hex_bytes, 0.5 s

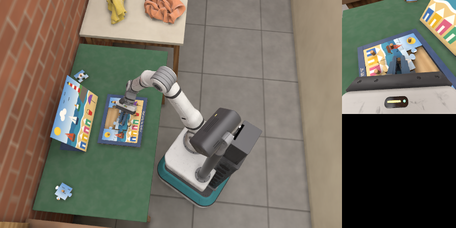R -271 1510 588, -33 59 -73, -91 -1 41, 10. Base. Camera 1560, 1 92 39, 100 -1 0

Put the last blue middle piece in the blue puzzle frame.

78A7EF8567E97FF80FFF7800800800
